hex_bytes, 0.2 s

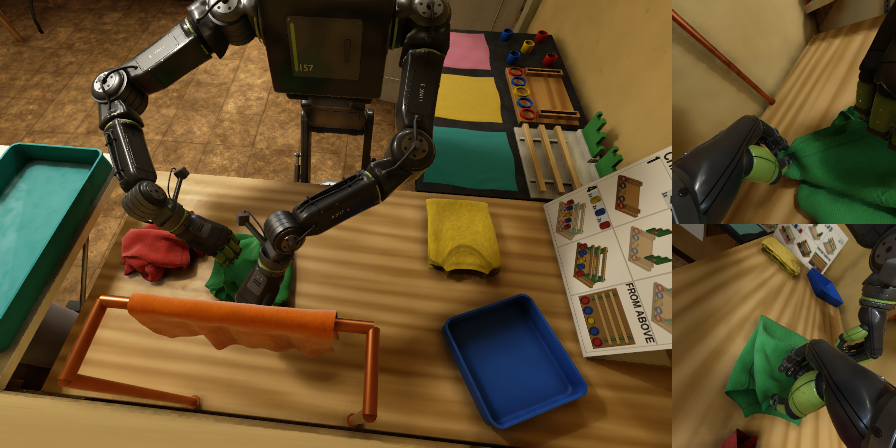R -279 752 381, 0 100 0, 97 0 -22, 34, tips 15 22 125, 21 71 126, 4 72 125, -13 72 122, -28 74 109. L -171 742 239, 0 100 0, 61 0 79, 0, tips 16 -45 122, 20 -59 126, 4 -53 124, -13 -52 122, -28 -53 110. Base. Camera 812, 0 86 52, 100 0 0

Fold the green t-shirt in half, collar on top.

8107E27087FE80085794D7FF7E980080081080080080F80080080F8007FF80F800800800800800800800FFF800800800800800800800800800800800800800800800800800800
